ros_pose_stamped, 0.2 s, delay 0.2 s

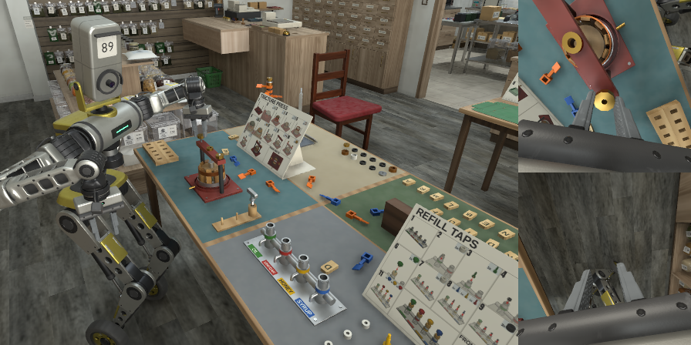R 326 -419 182, 0 0 -100, -62 -79 0, 38. L 306 245 204, 6 0 -100, -100 -5 -6, 29. Base. Camera 960 -1083 817, -25 84 -48, 96 29 0
right_pose: {position: {x: 0.3261, y: -0.4188, z: 0.1823}, orientation: {x: 0.945, y: -0.328, z: 0.001, w: 0.002}}
right_gripper: {position: 0.0384}
left_pose: {position: {x: 0.3061, y: 0.2452, z: 0.2043}, orientation: {x: -0.725, y: 0.688, z: -0.022, w: 0.022}}
left_gripper: {position: 0.0293}
base: {forward: 0.0000, left: 0.0000, turn_left: 0.000}

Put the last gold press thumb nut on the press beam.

left_pose: {position: {x: 0.3068, y: 0.2451, z: 0.1987}, orientation: {x: -0.725, y: 0.688, z: -0.022, w: 0.022}}
left_gripper: {position: 0.0000}
